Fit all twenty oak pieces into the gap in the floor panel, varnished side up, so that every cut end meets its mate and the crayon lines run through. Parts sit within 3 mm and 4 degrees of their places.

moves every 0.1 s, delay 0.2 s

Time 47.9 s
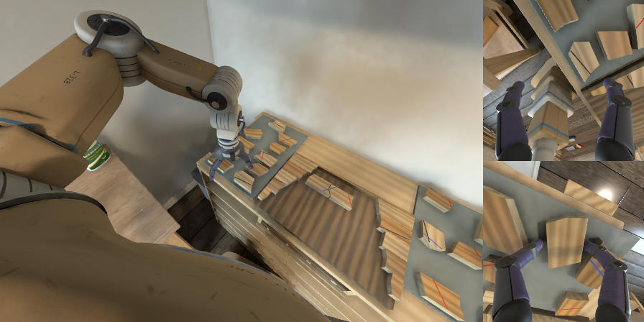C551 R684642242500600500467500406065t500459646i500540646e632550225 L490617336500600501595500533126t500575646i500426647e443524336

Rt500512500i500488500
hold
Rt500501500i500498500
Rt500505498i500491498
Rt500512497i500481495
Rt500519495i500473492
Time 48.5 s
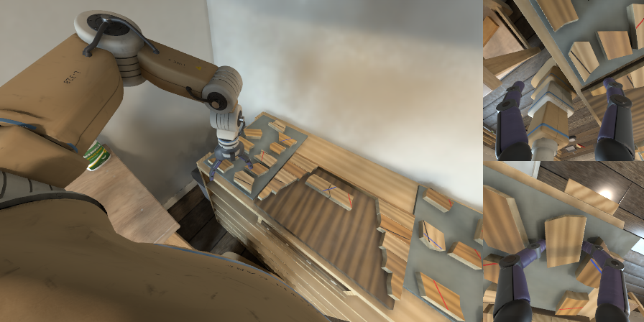C551 R684642242500600500467500406055t500464646i500536647e632550225 L490617336500600501595500533126t500575646i500426647e443524336

Ri500474493
R497498498t500519496i500473493
R497496498
R497492498
R496486500500502500500
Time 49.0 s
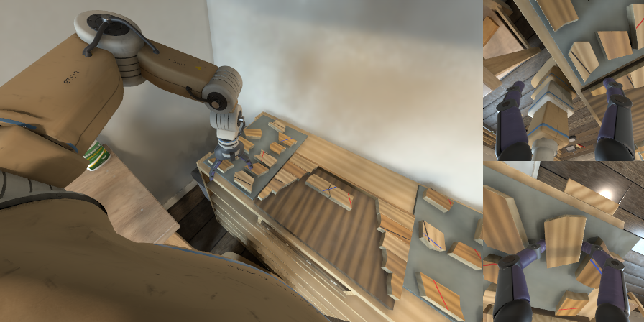C551 R684643242500600500467500406051t500466646i500534646e632550225 L490617336500600501595500533126t500575646i500426647e443524336

R493482502500505500500
R487480508500512500500
R481482514500521500500
R475485520500529500500
R470491524500536500500
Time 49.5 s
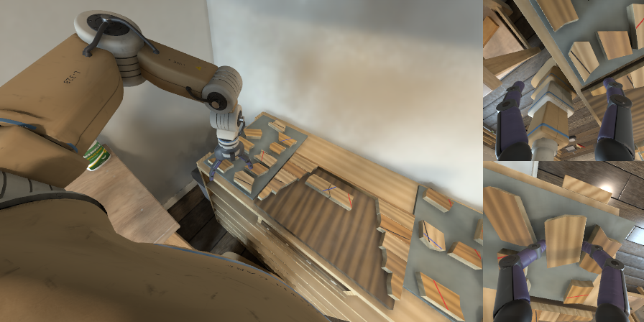C551 R682636244500600500458500409051t500466646i500534646e634544221 L490617336500600501595500533126t500575646i500426647e442524336

R468495527500540501500
R469496527500541501500
R469496529500541501500
R468496529500542500500e496501515
R467496528500542500500e496496518
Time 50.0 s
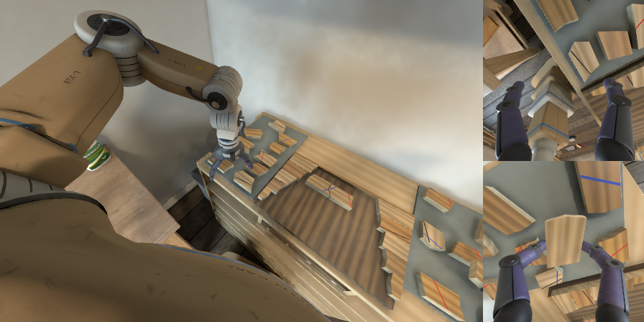C551 R666632258500600499408500461051t500466646i500534646e635542218 L490617336500600501595500533126t500575646i500426647e443524336

R467495528501543500500e496495519
R468495528501542501500e494497521
R469495527500541501500e492496525
R469495528500542500500e490495526
R469496527500541500500e489495527
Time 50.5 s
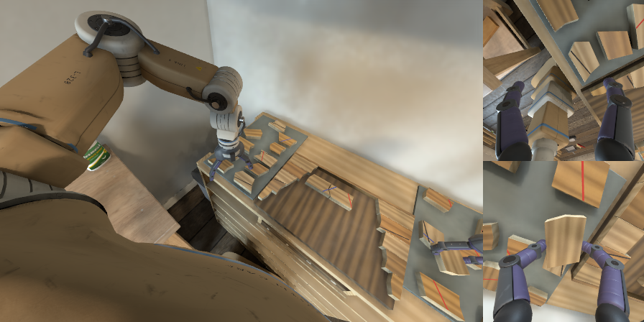C551 R650631274500600500408500538051t500466646i500534646e634541226 L490617336500600501595500533126t500575646i500426647e443524336

R467496528500542501500e487498530
R467495529500542500500e484499530
R469496527500541500500e483497529
R469496528501542500500e482499528
R469497528501542500500e480500530
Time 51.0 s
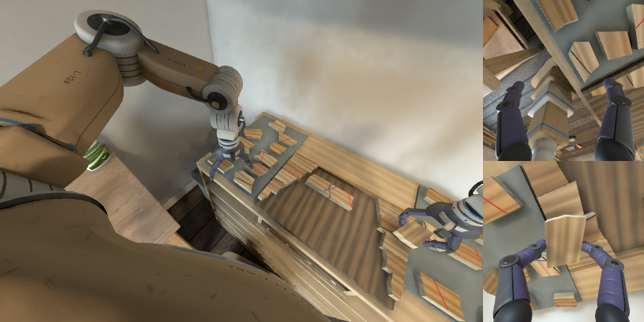C551 R633630289500600499460501592051t500466646i500534646e628538239 L490617336500600501595500533126t500575646i500426647e443524336

R468497527500542500500e476501531
R469496527500541500500e474502531
R470496526501538500500e474501527
R476498520501531500500e477501522
R482499515501524500500
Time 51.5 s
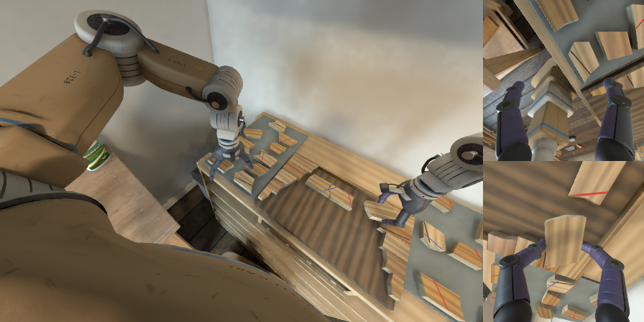C551 R616629304500600500535501593051t500466646i500534646e617538254 L490617335500600501595500533126t500575646i500426647e443524336

R489501509501515500500
R495502503500507500500
R498501500500503500500
R498500499
hold
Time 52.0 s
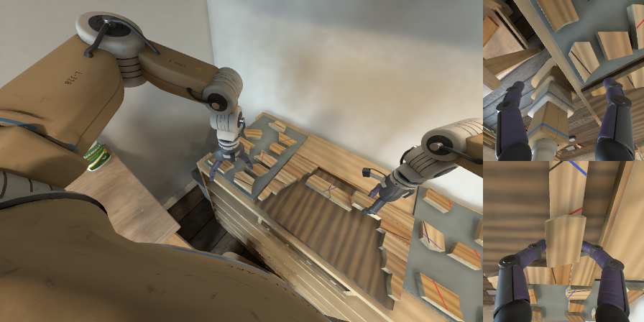C551 R610630311500600500563500577051t500466646i500534646e609540261 L490618335500600501595500533126t500575646i500426647e443524336

R499499498
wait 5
R501499497
hold
hold
hold
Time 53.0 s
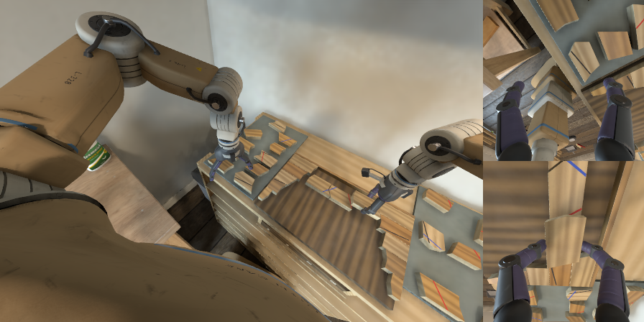C551 R610631311500600500564500577051t500466646i500534646e609540261 L491618335500600501595500533126t500575646i500426647e443524336

R501500496
R503503494
R506507492
R507510491500500499500
R506511493
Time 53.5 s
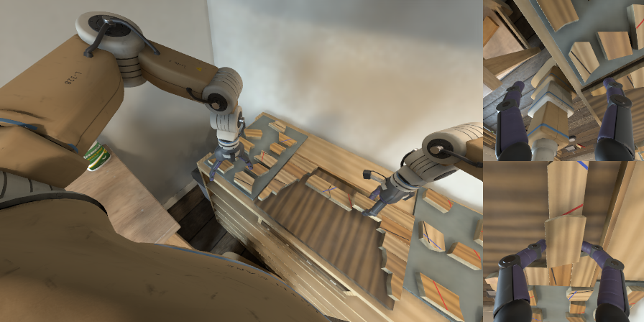C551 R611632310500600500564500577051t500466646i500534646e610541261 L491618335500600500595500533126t500575646i500426647e443524336

R504510495
R501510497501500500500
R499509499
R498507499
R498503500
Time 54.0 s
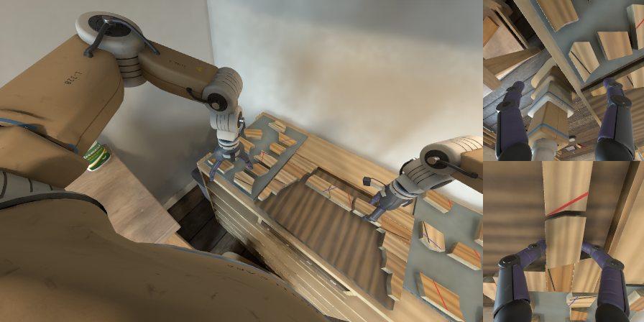C551 R614639308500600500564499577051t500466646i500534646e611545259 L490618335500600501595500533126t500575646i500426647e443524336

R497500501
R496500501
hold
R497499499
hold
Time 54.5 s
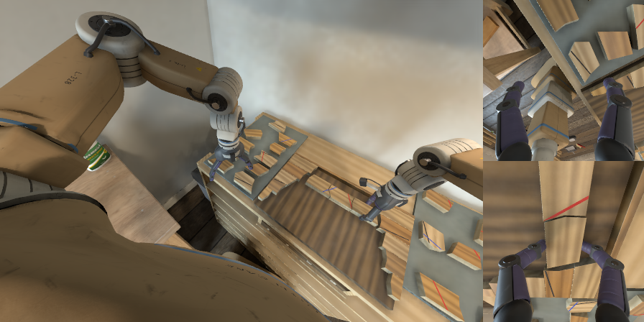C551 R613641309500600501564499577051t500466646i500534646e609547261 L491618335500600501595500533126t500575646i500426647e443524336

hold
hold
Rt500509498i500486497 L503499500501502500500t500488500i500512500
Rt500499500i500499500 L508500502503504500500
R499495497t500498500i500502500 L516503504505507500500t500489500i500511500
R499491497t500496500i500504500 L522505506507511500500t500493499i500510499
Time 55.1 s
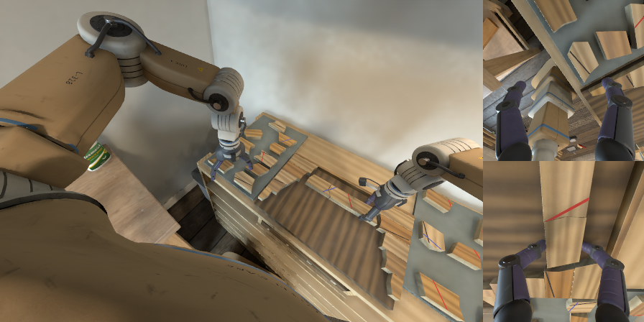C551 R612641309500600501564499577051t500466646i500534646e608547261 L491618336500600501595500532126t500572646i500429647e444524336

R498485498500497500500t500493500i500507500 L529506508509514500500t500494500i500511500
R495482498500493501500t500493500i500507500 L533506509510516499500t500495500i500511500
R489483496500488502500t500496500i500504500 L534507510511517498500t500494500i500512500
R483486495501482503500 L535507511511518498500t500493500i500505500
R479491495501476505500 L535508511511518497500t500492500i500505500
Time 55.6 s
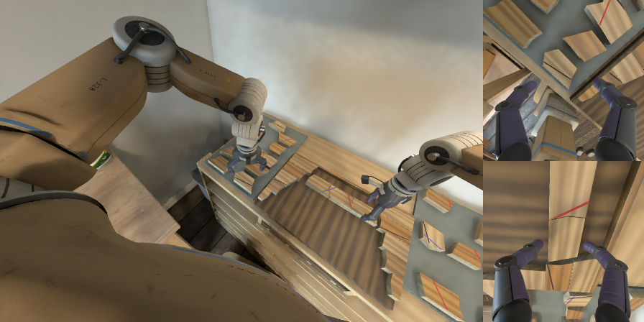C551 R611635309499600501558500581067t500458646i500542646e610544260 L506622341502599515600497507091t500556646i500449647e457525333

R477495495500472506500e497493504 L533508511511517496500t500492500i500503500
R475497494499471506500 L529508510509515496500t500502500i500505500
R476497493499471505500 L523506509507513496500t500492500i500519498
R477497491498470505500 L516504506506510497500t500498500i500501500
R479498489497471505500 L508502503504506498500t500496500
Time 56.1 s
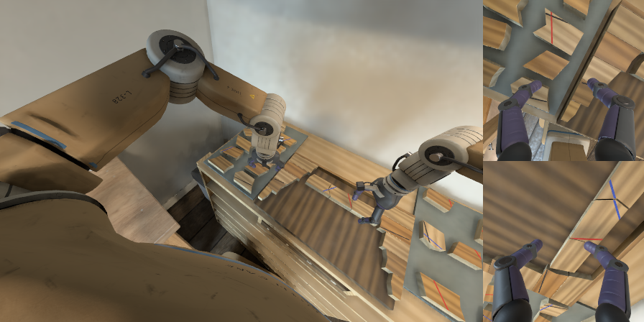C551 R600632306490600499513503599068t500458646i500542646e612539259 L524626348514594530597494476075t500549646i500457647e469529329

R482498486497471505500 L503500501
R484497485497471505500
R485497484496471504500
R486498483496471503500e486493510
R489498483495470503500
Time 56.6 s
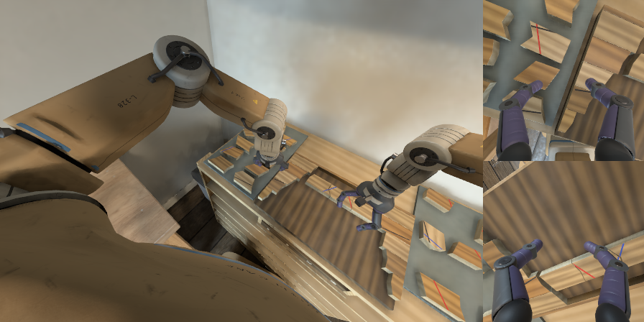C551 R590631300485598487458506591068t500458646i500542646e608537262 L528627350518593533595493468070t500544646i500457647e472531328

R493497483495470503500
R497497484495471502500
R499498484494471501500
R501498485494470501500
R502498485494470500500
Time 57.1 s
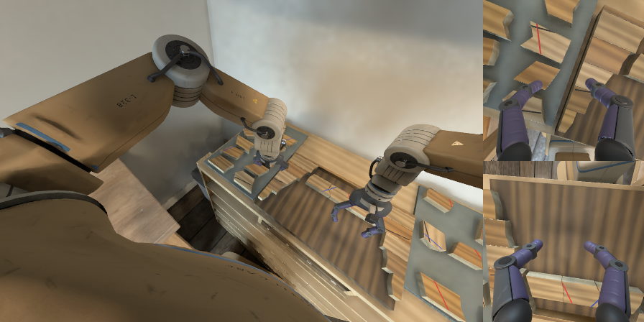C551 R587630291492596472416509554068t500458646i500542646e602533266 L528627350518593533595493468070t500544646i500457647e471531328

R504498487494470500500
R506498491495471499500
R509498495495471498500
R511498497495470498500
R511498500495470497500
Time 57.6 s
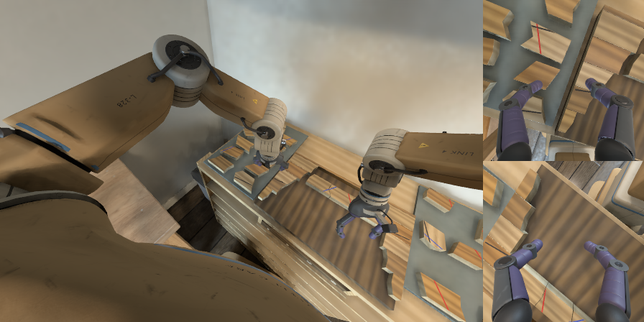C551 R591630286512592463401512499068t500458646i500542646e593530270 L528627350518593533595493468070t500544646i500457647e472531328

R510498502495470496500e482503507
R509497504496470496500e486504505
R509497507496470496500e487504504
R508498512497470495500e485506504
R507499516497470495500e486506504
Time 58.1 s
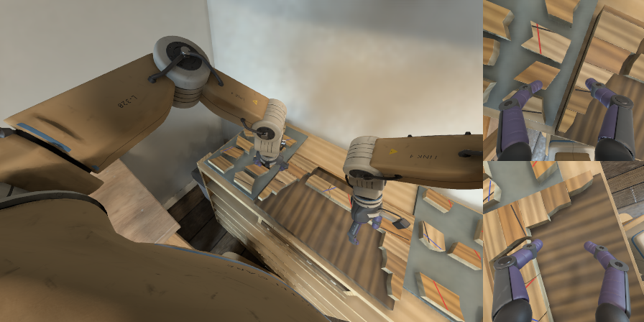C551 R597630288537587468418515445068t500458646i500542646e585530273 L528628350518593533595493468070t500544646i500457647e472531328

R505498519498470495500e488505503
R504499519498470494500e491504503
R502498522499469494500e495504502
R498499523500470494500e498508501
R493499526500470494500e498507501
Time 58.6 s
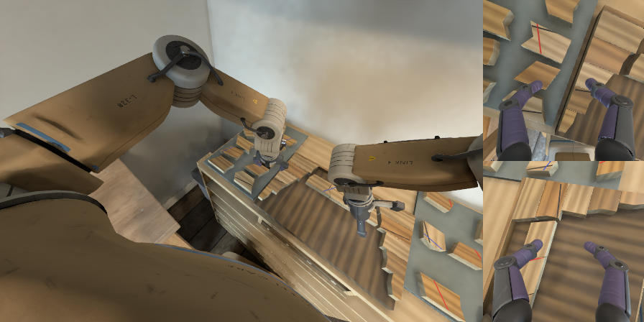C551 R601629299557582491462516409068t500458646i500542646e579532275 L528627350518593533595493468070t500544646i500457647e472531328

R489498529501469495500e498506501
R486498529502470495500e502506500
R483499528502470495500e505509499
R479499527503469495500e507509499 Le501502500
R476498526504469496500e512507498
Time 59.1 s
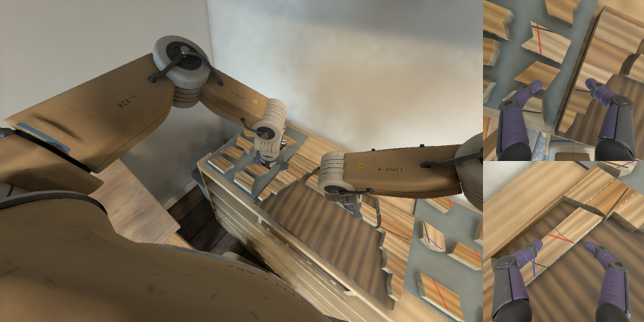C551 R595629316560575526519517403068t500458646i500542646e578534275 L528627350518593533595493468070t500544646i500457647e472531328

R470498523504469496500e514510496 Le501499499
R464498520504469496500e517511496
R460498519505469497500e516510494
R460500517505472498500e517511494
R474498511504482499500e513505496
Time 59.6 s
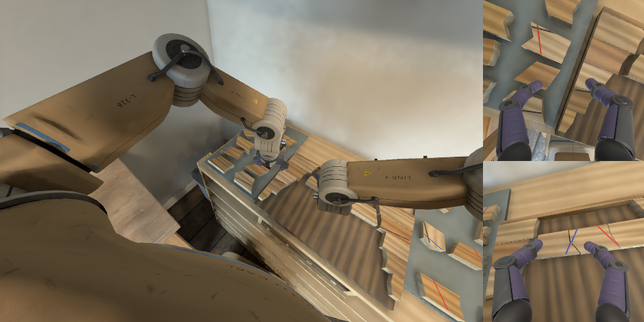C551 R581628329544569557566518427068t500458646i500542646e583539274 L528627350518593533595493468070t500544646i500457647e472530328

R491498502502493500500e506500498
Re503499499
hold
hold
hold
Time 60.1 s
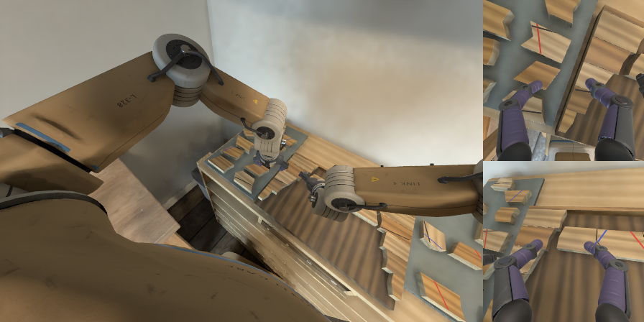C551 R569628334529565570584518449068t500458646i500542646e587541273 L528627350518593533595493468070t500544646i500457647e472530328

R500499500 L500499498
L501499498
hold
L500498499
hold
hold
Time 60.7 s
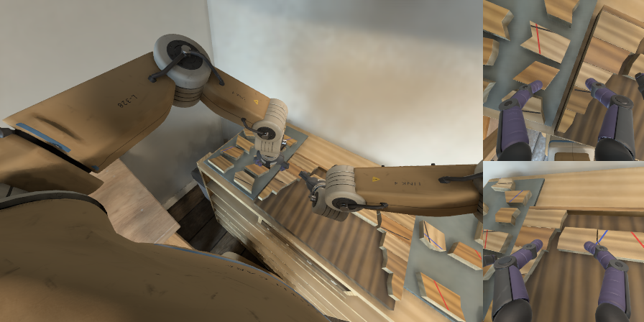C551 R569628334528565570584519449068t500458646i500542646e587541273 L529627350518593533595493468070t500544646i500457647e472530328

R487498505501491499500e505501498
R475498511502483499500e507500497
R477498510503484499500e507498499
R485497506502489499500e504500498
R492497502501494500500
R497498500
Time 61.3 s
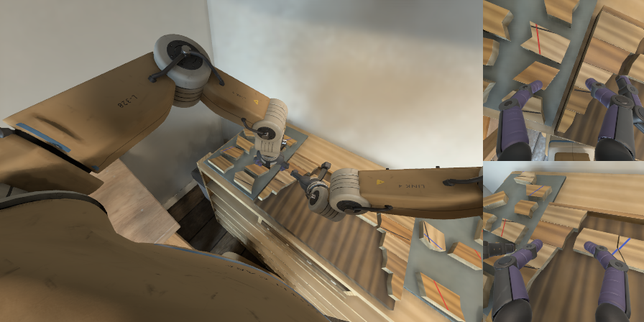C551 R561628338516563576592518466068t500458646i500542646e589542272 L529627350518593533595493468070t500544646i500457647e472530328

hold
hold
B500500498
B500498490
B500495476
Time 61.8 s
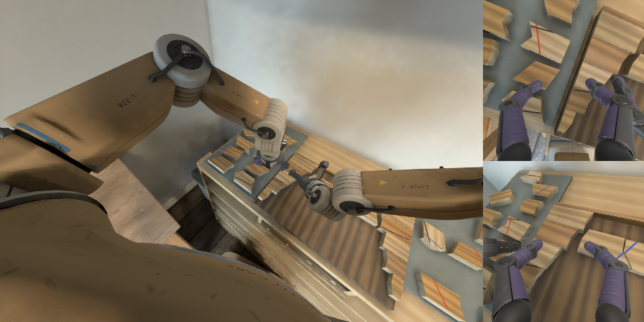C551 R560628339513563577593518469068t500458646i500542646e590541272 L529627350518593533595493468070t500544646i500457647e472530328

B499492461
B498489447
B498487438
B498486433
B498487434
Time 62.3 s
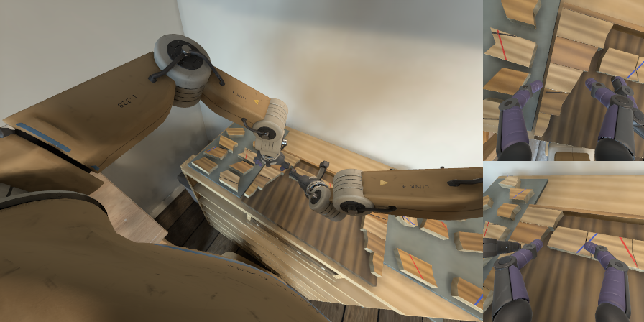C551 R560628339513563577593518469068t500458646i500542646e589541274 L529627349518593533595493468070t500544646i500457647e470530327

B499488441
B499489450
B499492463
B500496480
hold
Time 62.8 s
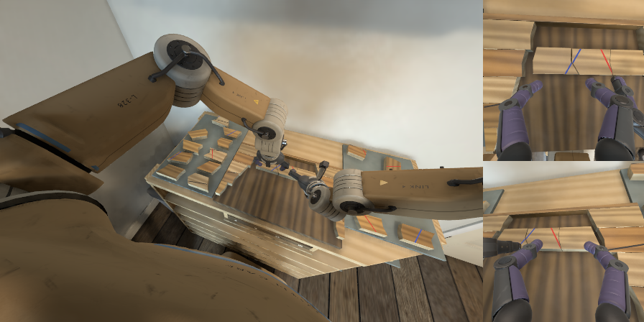C551 R560628339513563577593519469068t500458646i500542646e589541273 L529627350518593533595493468070t500544646i500457647e470530328

L497499500500500499500
hold
hold
hold
R501500497 L501501498
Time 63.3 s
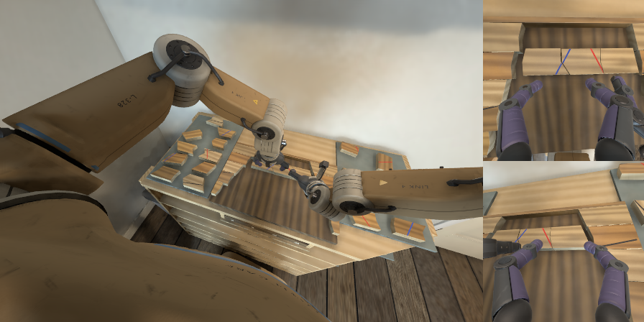C551 R560628339513563577593518469068t500458646i500542646e590541272 L529627349519592533595492468070t500544646i500457647e472530328

R501502496e504507497 L502504497501501500500
R501503496e507508497 L501504497
R500502497e505506498
Re503505498 L500500498
hold
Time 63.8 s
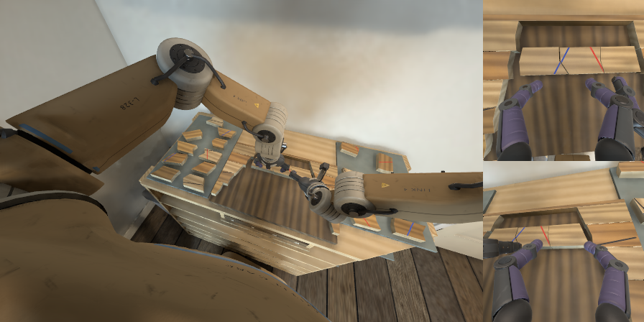C551 R560629338513563577593518469068t500458646i500542646e592543271 L529629349519592534594493467070t500544646i500457647e473531328

hold
R500499499
L499498499
Rt500506500i500494500 L499499499
R499502499t500512500i500488500 L499502499
R499506499t500512500i500488500e501508499 L499505499
R499511500500500501500t500512500i500488500e502514497 L499509499
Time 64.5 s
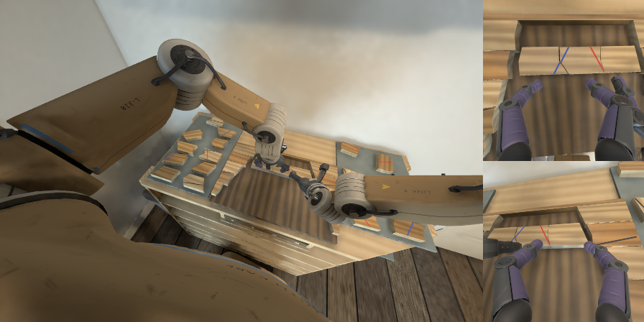C551 R560630338513563577593518469066t500459646i500541646e592544270 L529629349519592534594492467070t500544646i500457647e473532328

R499515500t500512500i500488500e499514498 L499514500
R499516499t500512500i500488500e498517497 L499516500
R499515499500500500500t500505500i500490500e500517496 L499515500
R501512502t500505500i500495500e497513498 L500512503
R501507506t500501500i500499500e495508500 L501508505
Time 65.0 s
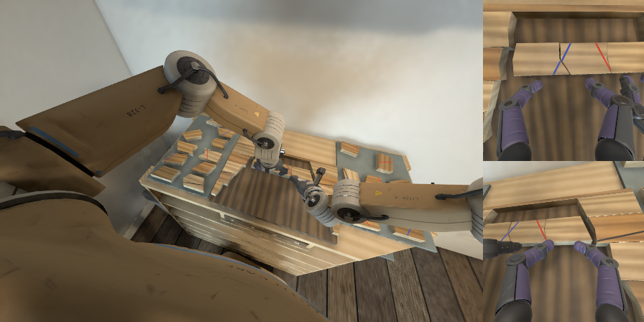C551 R560636338513563577593519469032t500476646i500525646e592551269 L529635349519592534594493467070t500544646i500457647e474537327

R502503510t500506498i500494498e498507499 L502503510
R503500512t500510496i500486495e501508497 L503500513
R503498514 L504498514e500510499
R503498514t500503500i500496499 L504498514
R502498513t500493503i500509504 L503499513
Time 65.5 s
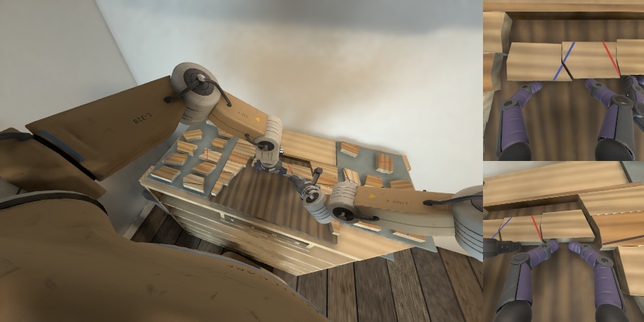C551 R561641343513563576593519469010t500486644i500513645e592556268 L530640354519592534594493467070t500544646i500457647e475541327

R503498512 L503499511500500499500
R503497509i500509503 L502499509
R502497506i500505502 L501499507i500499500
R501498504i500502501 L501499504
R500498502 L501499502
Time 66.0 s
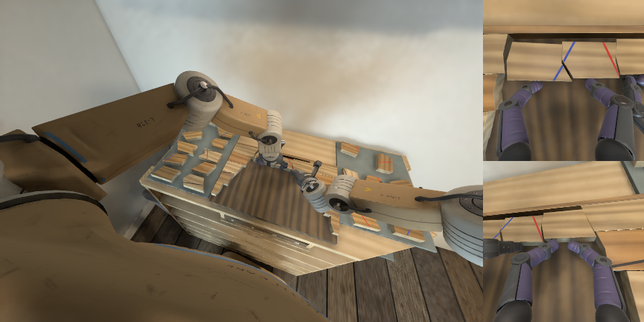C551 R563641350513563576593519469015t500484646i500515646e589557269 L533640361519592533594492468070t500544646i500457647e476544326

Ri500499499
hold
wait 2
R500499500 L499499501
L499499503
R499499500 L499499502500501500500
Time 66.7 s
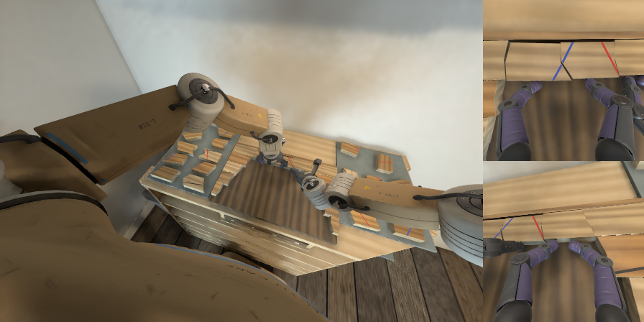C551 R563641352513563576593519469016t500483646i500516646e588557269 L533640363519592533594492468071t500544646i500456646e477544325

R499499500 L499499501
Ri500500501
Rt500499501
hold
hold
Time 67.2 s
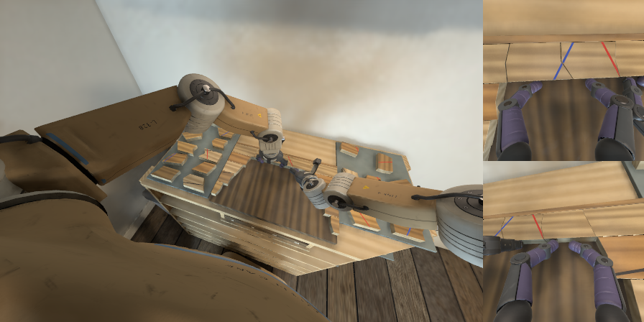C551 R563641352513563576593519469016t500484646i500516646e588557269 L533640364519592533594492467071t500544646i500457646e477545325

R499497499t500493501i500506500 L499497499i500501501
R499495497t500479500i500521499 L498495498t500496500i500507500
R499489494500501500500t500469499i500527500 L496490496500499500500t500492499i500512499
R500484491499502500500t500477499i500521500 L493485495500498500500t500488499i500517498
R502482486496504501500t500491499i500511500 L485482495499494500500t500502500i500496500e489490508
R505480481494506502500t500501500i500503500 L475483497498489501500e483492510
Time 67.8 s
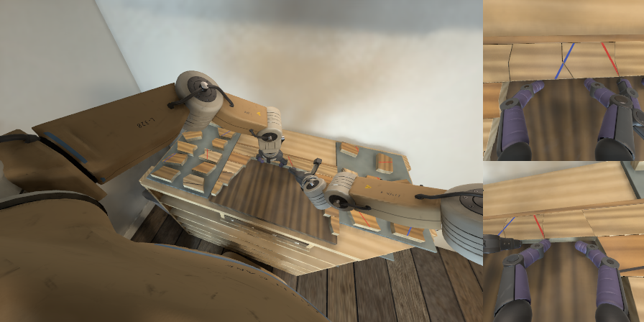C551 R563639351513563576593519468050t500465647i500532647e589556269 L532639363519592533594492468062t500541646i500462647e476543326

R507482476491509504500t500503500 L463487500496483502500e479492510
R510486473489512504500 L452492502495479502500
R511488471487514505500 L446494505494476502500
R512490469486514505500 L441497505493474501500
R513489468487514506500 L441496507493473501500
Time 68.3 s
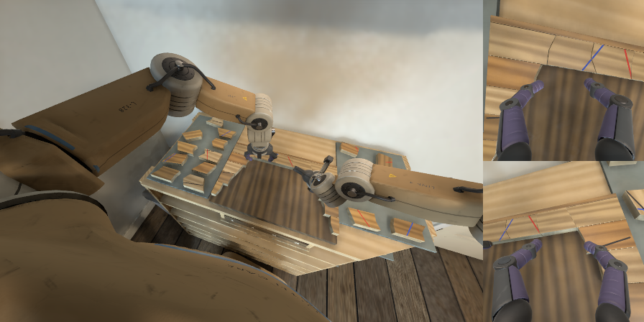C551 R566631341519573566587519454069t500457646i500542647e596551268 L517632363510594533599492491067t500542646i500459647e464538332

R513490467487514506500e505491500 L442496509494473501500
R513491468487513506500e504481502 L444496507494474500500
R513490468487513507500e507475500 L444496505494474499500
R513489467487513508500e510472497 L442497506494473499500
R514490467487513508500e513475494 L442498506494474498500
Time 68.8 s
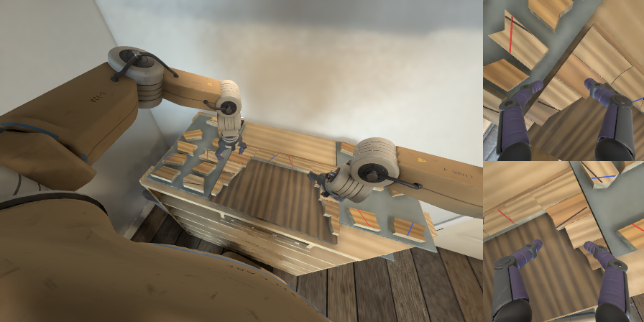C551 R573625324522588543571515431069t500457646i500542647e600546267 L485630367496597523591494540067t500543646i500458646e444536337

R515491466487513509500e514477492 L441497506494474497500
R515491466488513509500 L442495505495473497500
R515491467488512510500e516476486 L444495503496474497500
R514491467489511510500e515473485 L443495503496474496500
R512491470490510509500e514481485 L447496504496476496500
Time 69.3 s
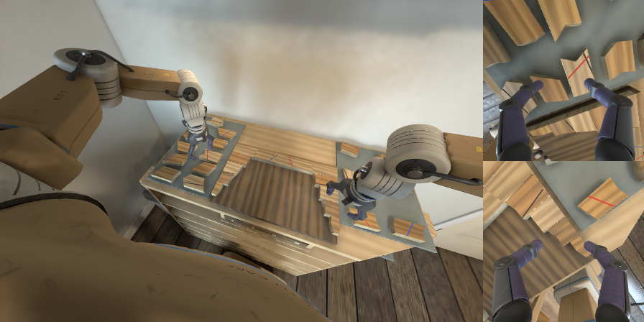C551 R581621306515597518551508414069t500457646i500542647e608534262 L454630370493599509560497580067t500543646i500458646e421536335

R510492475491509509500 L451497505497478496500
R509495481494506507500 L461499503498482497500
R506496488496503504500 L473500501499487498500
R503498493498502502500 L485502500500493499500
L493502499
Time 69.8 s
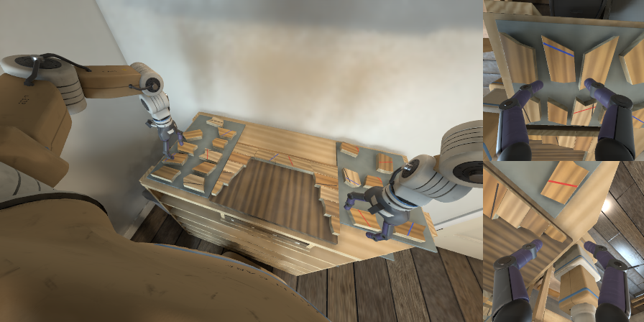C551 R587617293502600502535501406069t500457646i500542647e617525253 L427628372499600501521500598067t500543646i500458646e405537329

L498501498
L500500498
hold
L501499499
hold
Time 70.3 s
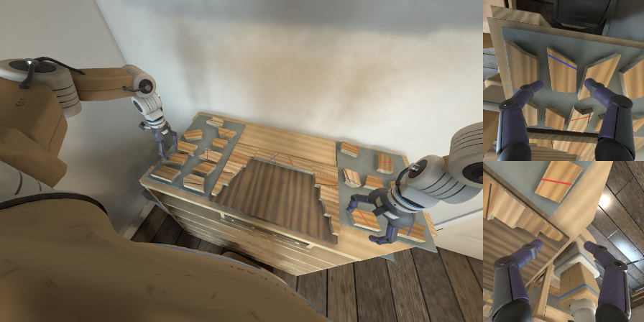C551 R587617291500600500534500406069t500457646i500542647e618525252 L422630372500600500515500599067t500543646i500458646e403538328

hold
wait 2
R501499498 L501498498
R502499498 L502497497500499500500
hold
L501498498
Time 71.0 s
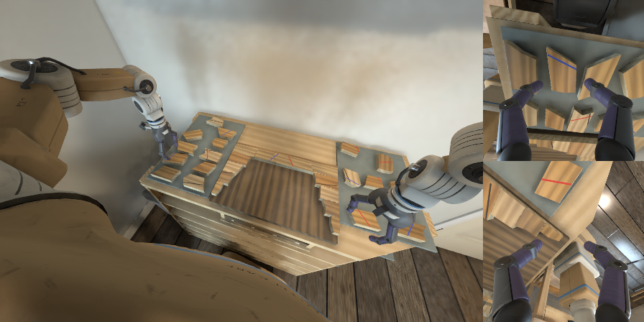C551 R587617291500600500534500406069t500457646i500542647e618525252 L423630372500600500515500599067t500543646i500458646e403538328

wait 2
L500503498t500498500i500503500
L501508497t500493499i500510499
R500499498 L501513497500501501500t500497500i500504500
L501516497i500499500
L501514497t500502500
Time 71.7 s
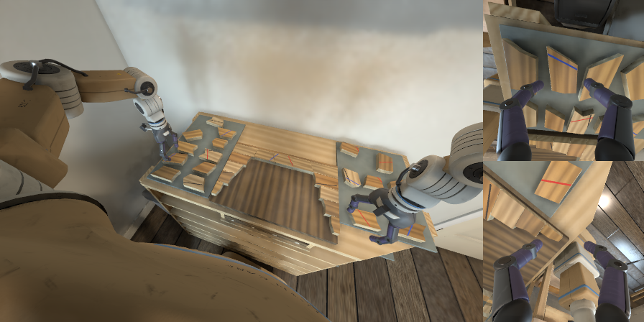C551 R588617291500600500534500406069t500457646i500542647e618525252 L423632372500600500515500599062t500540646i500461646e403539328

L501509498
L500506498t500501500
L500505498
L500505498
L501505498
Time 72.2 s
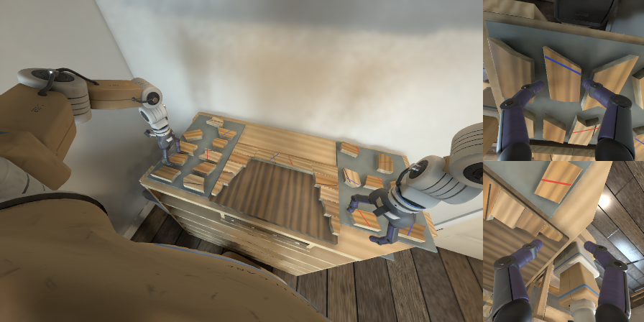C551 R588617291500600500534500406069t500457646i500542647e618525252 L423640372499600500515500599062t500540646i500461646e405542329

L501503499
L500501499
L500500498
hold
hold
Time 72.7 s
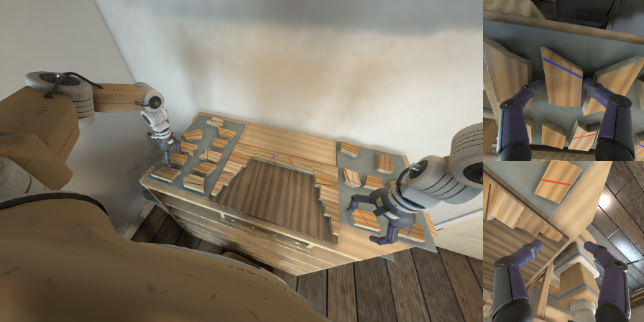C551 R588617291500600500534500406069t500457646i500542647e618525252 L423643372499600500515500599063t500540646i500461646e406544329

hold
Lt500488500i500511500
Lt500496500i500507500
Lt500499500i500504500
Lt500496499i500507499
Lt500487498i500516497
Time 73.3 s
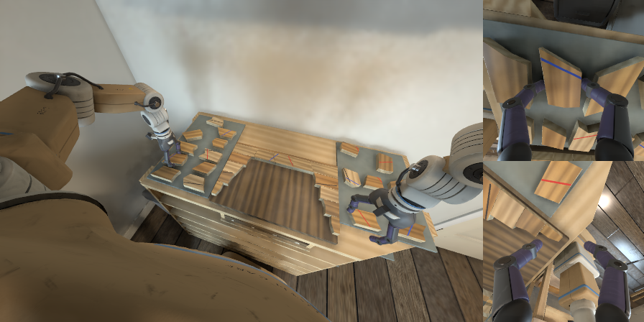C551 R588617291500600500534500406069t500457646i500542647e618525252 L423643372499600500515500599054t500536646i500465647e406544329

Lt500480495i500525493
Lt500481495i500526493
L501497498t500480495i500528492
L501495498t500481495
L501491499
